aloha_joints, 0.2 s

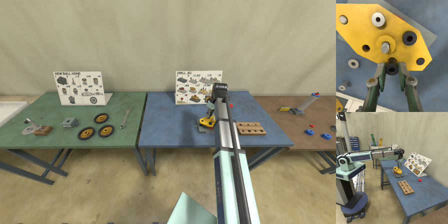R joints -24 100 118 118 0 -100 -42, 673 283 108, 0 0 -100, -92 40 0, 22. Torso joints 574. Base. Camera 22 216 716, 58 40 -71, 56 -83 0
[-0.426, 1.746, 0.118, 0.118, 0.003, -1.746, -0.736, 0.23, 0.574, 0.000, 0.000, 0.000]

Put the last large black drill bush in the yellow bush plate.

[-0.426, 1.740, 0.117, 0.117, 0.003, -1.740, -0.736, 0.00, 0.574, 0.000, 0.000, 0.000]
